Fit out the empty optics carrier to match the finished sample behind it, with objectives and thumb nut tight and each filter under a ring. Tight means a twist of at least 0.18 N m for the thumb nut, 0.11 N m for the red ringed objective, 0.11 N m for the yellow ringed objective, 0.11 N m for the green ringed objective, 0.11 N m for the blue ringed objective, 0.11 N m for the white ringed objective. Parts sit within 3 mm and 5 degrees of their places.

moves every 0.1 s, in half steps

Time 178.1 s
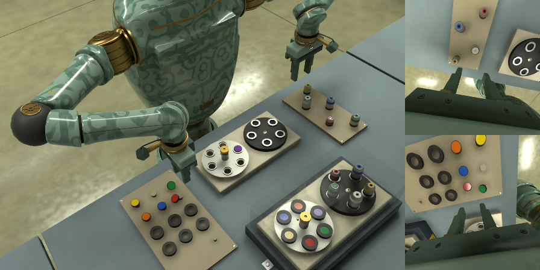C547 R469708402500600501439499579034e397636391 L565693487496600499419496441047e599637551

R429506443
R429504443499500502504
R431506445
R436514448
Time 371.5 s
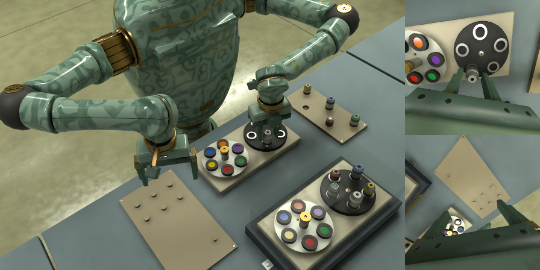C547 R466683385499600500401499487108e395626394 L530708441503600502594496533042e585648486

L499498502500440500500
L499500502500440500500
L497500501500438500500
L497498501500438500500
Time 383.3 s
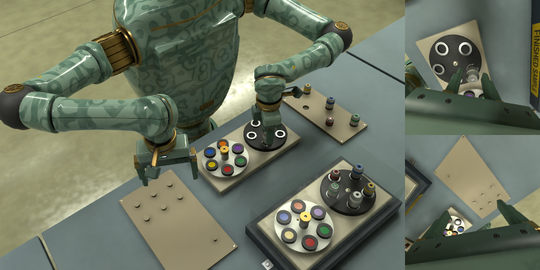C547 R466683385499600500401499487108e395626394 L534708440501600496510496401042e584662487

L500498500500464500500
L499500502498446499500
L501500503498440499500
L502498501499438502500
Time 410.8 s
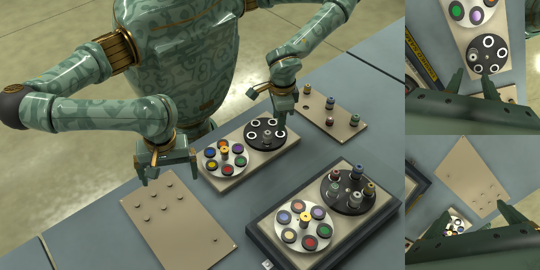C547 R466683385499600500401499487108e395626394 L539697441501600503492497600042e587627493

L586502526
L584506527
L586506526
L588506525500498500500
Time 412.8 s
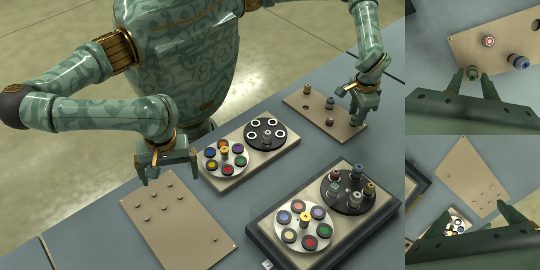C547 R466683385499600500401499487108e395626394 L600716458501600504489496599040e601645529

L500506500
hold
L500500500
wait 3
L497500501
L497500501500500500493
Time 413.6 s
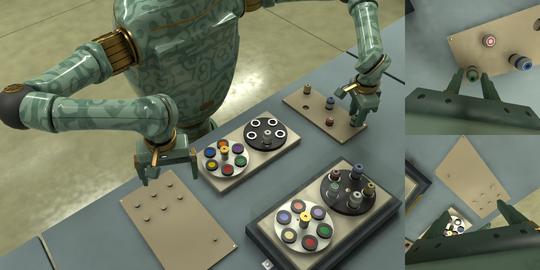C547 R466683385499600500401499487108e395626394 L600717457501600504489496599040e601646528

hold
L500500500500500500493
hold
L500498500500500500493
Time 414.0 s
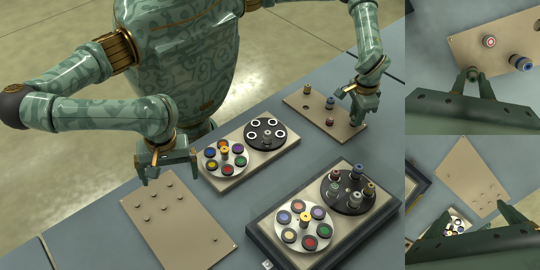C547 R466683385499600500401499487108e395626394 L600717457501600504489496599028e601646528

hold
L499498502500500500493
hold
hold
L500498500500500500504
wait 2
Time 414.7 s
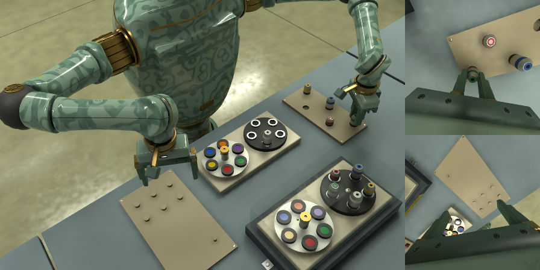C547 R466683385499600500401499487108e395626394 L600717457501600504489496599025e601646528

hold
hold
L497488501
L500476500
L500458500
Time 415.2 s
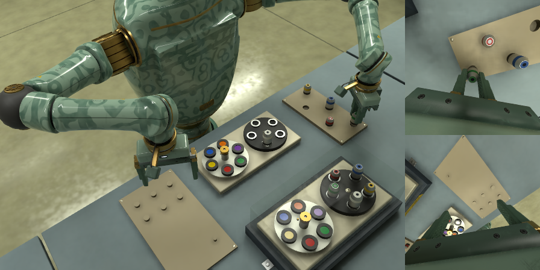C547 R466683385499600500401499487108e395626394 L600713457501600504489496599025e601645529

L497446501
L491436499
L478436498
L454454494
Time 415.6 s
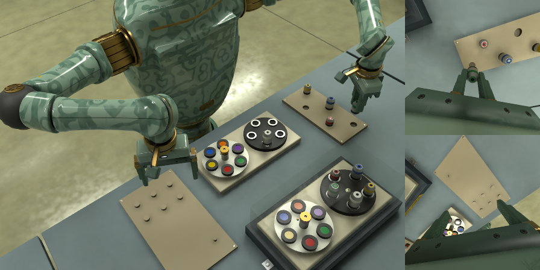C547 R466683385499600500401499487108e395626394 L596700457501600504489497599025e601639530

L432478492
L422490493e496480481
L419490494
L418490491
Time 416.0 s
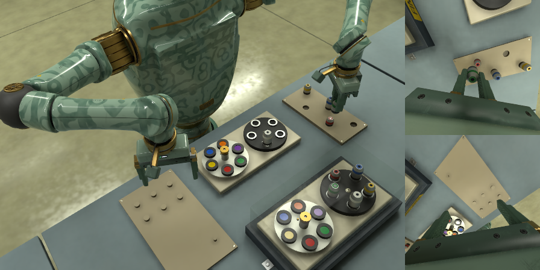C547 R466683385499600500401499487108e395626394 L579698455501600504489496599025e600635526

L419494489
L421492486
L420490488499500502500
L421490490
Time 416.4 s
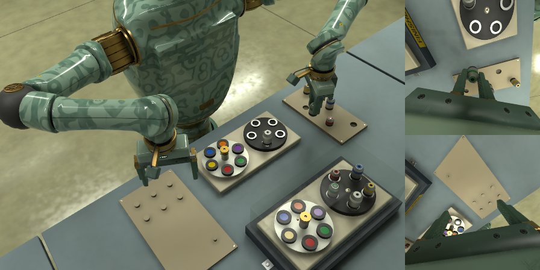C547 R466683385499600500401499487108e395626394 L562697452501600504489496599025e598632517

L423490491
L424490490
L424490490
L421490490
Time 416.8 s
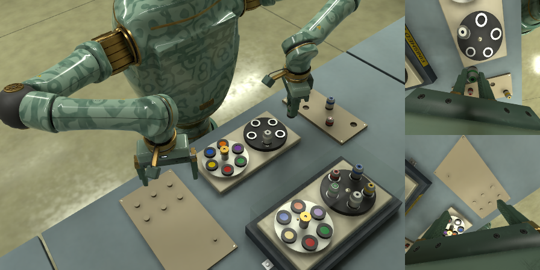C547 R466683385499600500401499487108e395626394 L545695450501600504489496599025e594628506

L421490490e469476445
L422490489e464476444
L422492489e461480445
L420494488e458484443
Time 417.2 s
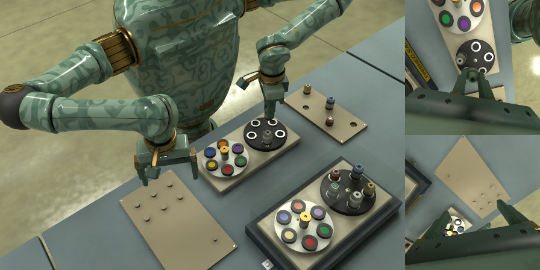C547 R466683385499600500401499487108e395626394 L528693447501600504489496599025e586623494

L424500490499500502500e458492447
L445520494e471508460
L472540496e487524473
L488546500e496528483
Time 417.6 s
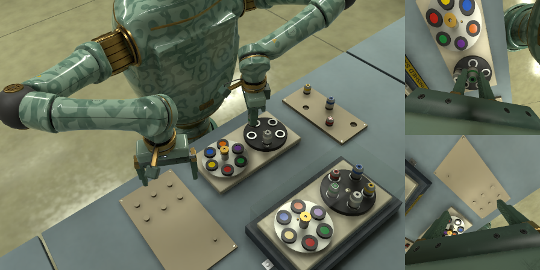C547 R466684385499600500401499487108e395626394 L518699446500600504489496599025e579624484

L499540502
L499530502
L498526503
L499518502
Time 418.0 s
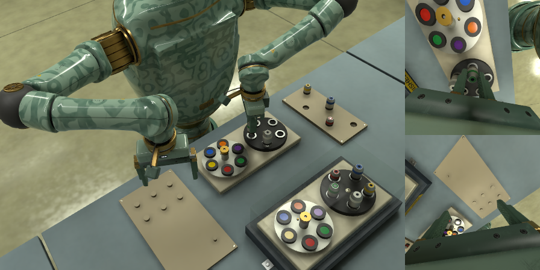C547 R466683385499600500401499487108e395626394 L518706446500600503489497599025e579630482

L500512500
L499508502
L499504502
hold
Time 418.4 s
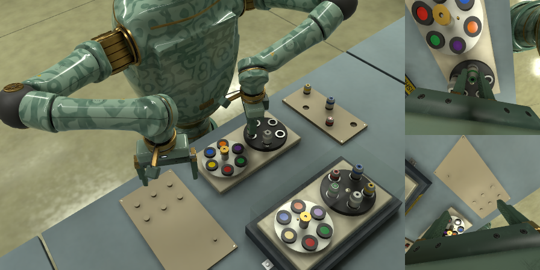C547 R466683385499600500401499487108e395626394 L518708446500600503489497599025e579631482

L500500500
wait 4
L501500503
hold
hold
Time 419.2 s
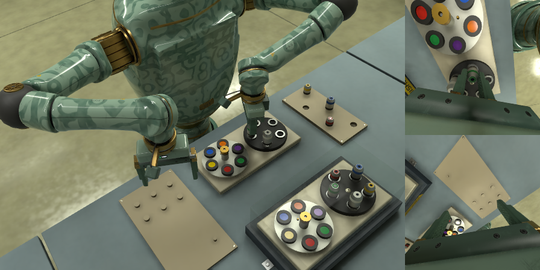C547 R466683385499600500401499487108e395626394 L518708446500600503489497599025e579631482

L500500500501500498500
hold
L500500500
hold
hold
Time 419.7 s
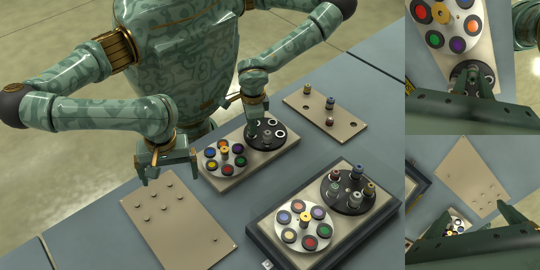C547 R466683385499600500401499487108e395626394 L518709446501600504489496599025e579631481

L499500502
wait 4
L500500500
hold
L501500503
hold
hold
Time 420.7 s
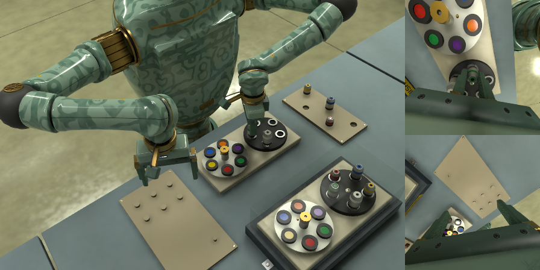C547 R466683385499600500401499487108e395626394 L518709446501600504489496599025e579632481

L499500502
hold
L501500503
L501500503
hold
L501500503
hold
L499498502500500500500
hold
L501498503
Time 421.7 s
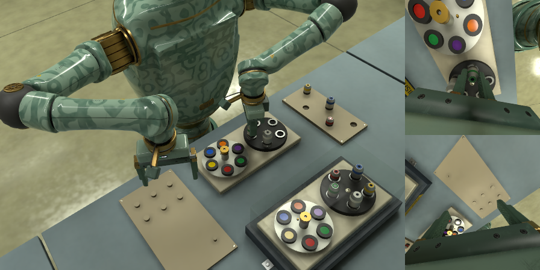C547 R466683385499600500401499487108e395626394 L518709446501600504489497599025e579632481

hold
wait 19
L501498503502506501500
L501498503502518501500
L501498503500528500500
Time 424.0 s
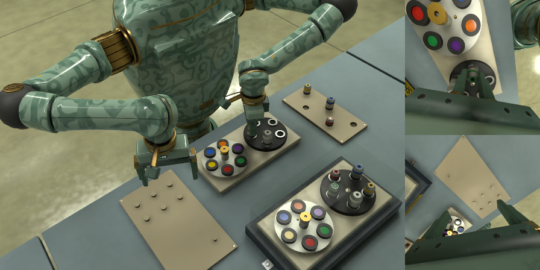C547 R466683385499600500401499487108e395626394 L518709446500600504495496600025e579633482

L501498503500532500500
L501498503500532500500
L501498503500532500500
L501498503500530500500
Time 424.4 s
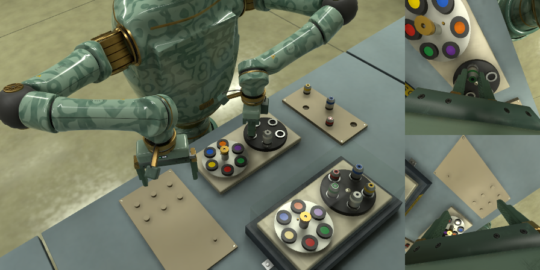C547 R466683385499600500401499487108e395626394 L518709447501600503519496598025e580635482

L501498503500530500500
L501498503500532500500
L501498503500532500500
L501498503500532500500
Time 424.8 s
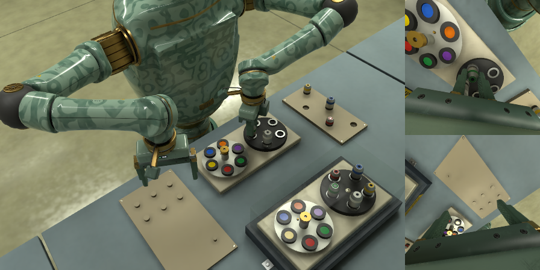C547 R466683385499600500401499487108e395626394 L518709447502600503541496591025e581637482

L501498503500532500500
L501498503500530500500
L501498503500530500500
L501498503500532500500
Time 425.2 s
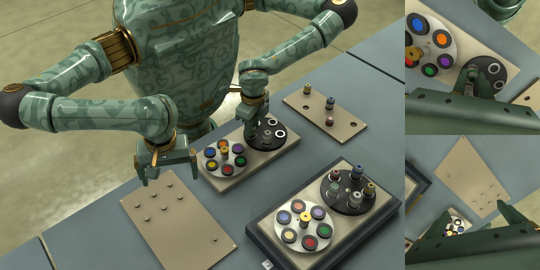C547 R466683385499600500401499487108e395626394 L518709448503600502560496580025e581639482

L501498503500532500500
L501498503500530500500
L501498503500530500500
L501498503500526500500
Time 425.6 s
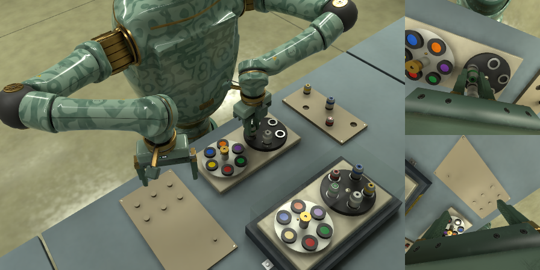C547 R466683385499600500401499487108e395626394 L518709448503600502577496564025e581641483

L501498503500514500500
hold
hold
L501498503500516500500
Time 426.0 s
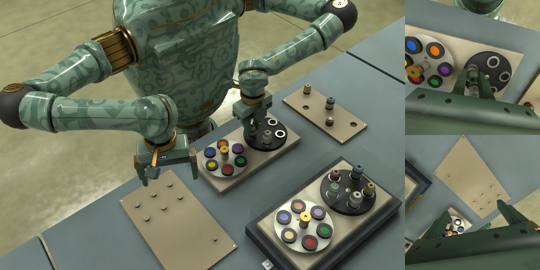C547 R466683385499600500401499487108e395626394 L518709448503600502581496559025e582641483

L501498503500546500500
L501498503500570500500
L501498503500580500500
L501498503500582500500
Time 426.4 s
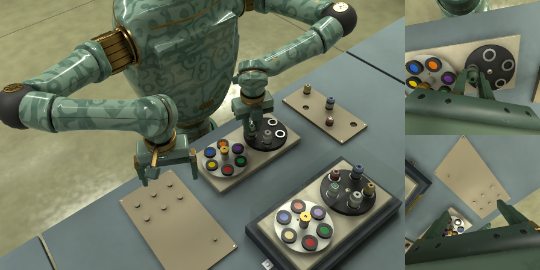C547 R466683385499600500401499487108e395626394 L519709449504600500598496518025e582645483

L501498503500580500500
L501498503500580500500
L501498503500582500500
L501498503500582500500
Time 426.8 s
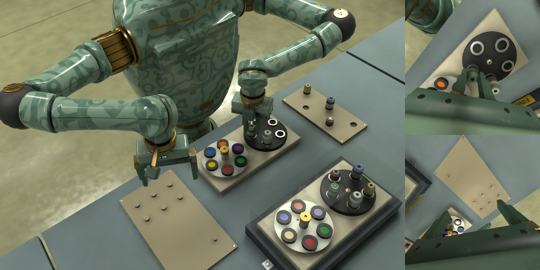C547 R466683385499600500401499487108e395626394 L521709449503600498591496459025e582650484

L501498503500582500500
L501498503500582500500
L501498503500580500500
L501498503500580500500
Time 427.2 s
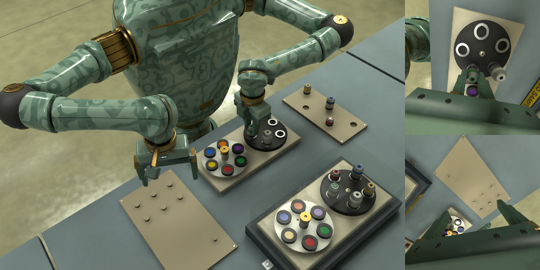C547 R466683385499600500401499487108e395626394 L522709449501600496551496414025e582655484

L501498503500582500500
L501498503500582500500
L501498503500566500500
L501498503500534500500
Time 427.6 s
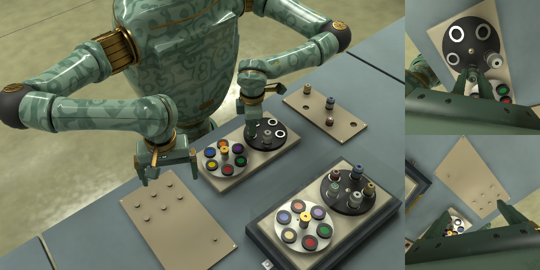C547 R466683385499600500401499487108e395626394 L523709447499600496497496400025e582660485

hold
hold
L499498502500500500514
hold
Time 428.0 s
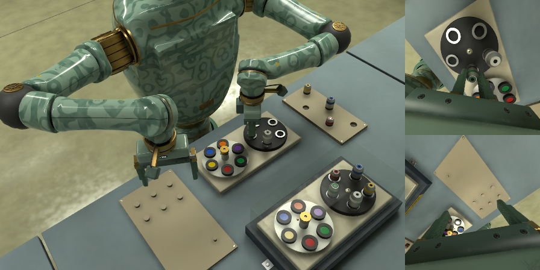C547 R466683385499600500401499487108e395626394 L523709447499600496493496400038e582660485

hold
L500500500
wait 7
L501500503500488500500
L501500503500464500500
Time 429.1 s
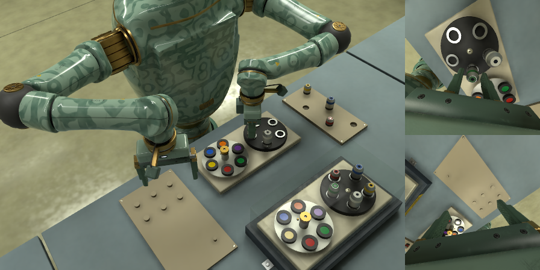C547 R466683385499600500401499487108e395626394 L523710448499600496497496400039e582660485

L500498500500446500500
L500498500500438500500
L500498500500438500500
L500498500500440500500
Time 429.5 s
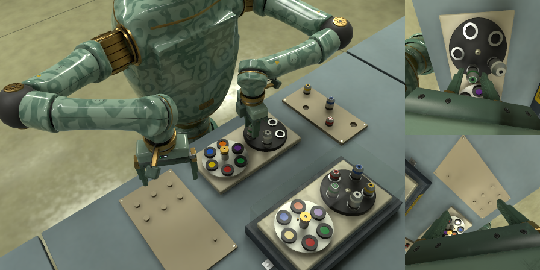C547 R466683385499600500401499487108e395626394 L523709449501600496539496408039e582656484

L499500502500440500500
L500498500500438500500
L502498501500440500500
L500498500500440500500
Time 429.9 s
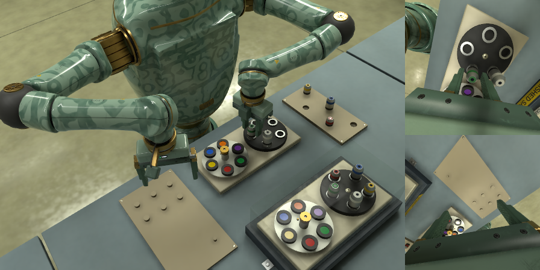C547 R466683385499600500401499487108e395626394 L522709449502600497576497435039e582652484

L499500502500438500500
L499500502500438500500
L499498502500440500500
L498498499500440500500
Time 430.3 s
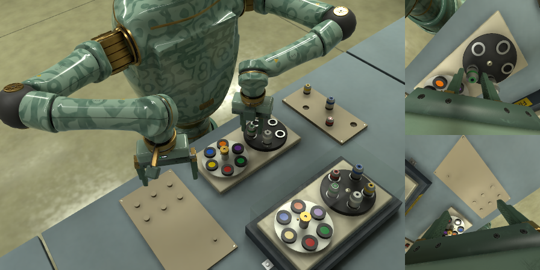C547 R466683385499600500401499487108e395626394 L520709450503600499597497477039e582647483

L498500499500440500500
L500500500501438498500
L499498502500438500500
L499498502500440500500
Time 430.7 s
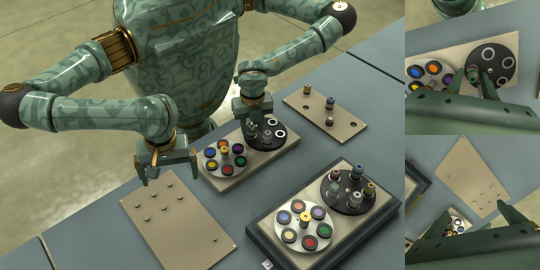C547 R466683385499600500401499487108e395626394 L519709449504600500597496523039e582643483

L501498503500440500500
L501498503500440500500
L500500500500440500500
L500500500500438500500
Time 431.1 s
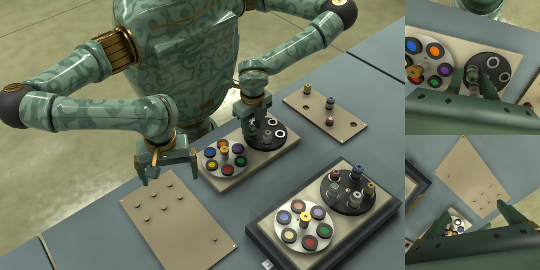C547 R466683385499600500401499487108e395626394 L518709448503600502577496564039e581639482

L499498502500438500500
L499498502500440500500
L499500502500440500500
L500500500502440501500
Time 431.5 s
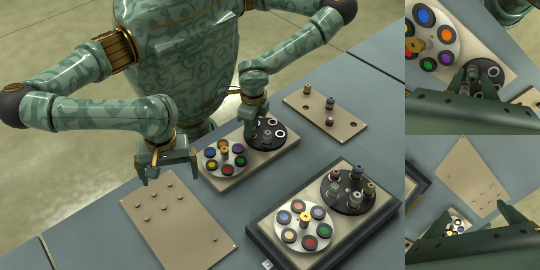C547 R466683385499600500401499487108e395626394 L518710447502600503540496592039e580635482

L500498500502440501500
L500498500500450500500
L499498502500474500500
hold
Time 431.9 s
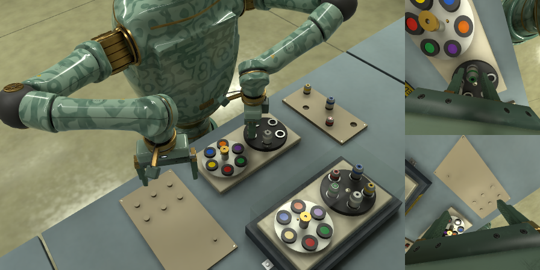C547 R466683385499600500401499487108e395626394 L518709446500600504507496600039e579632482

hold
L502500501
hold
hold
hold
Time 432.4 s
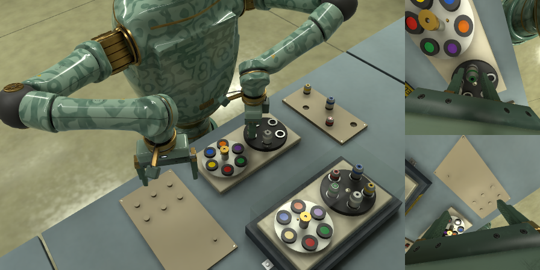C547 R466683385499600500401499487108e395626394 L518709446500600504507496600039e579632482

L499498502500500500493
hold
L500500500500500500493
L500500500
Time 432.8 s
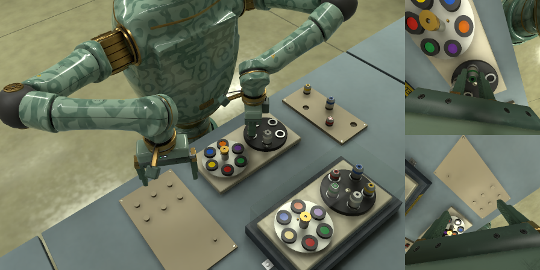C547 R466683385499600500401499487108e395626394 L518709446500600504507496600025e579632482

L499500502501500498493
hold
L499500502500500500500
hold
hold
hold
hold
hold
L500498500
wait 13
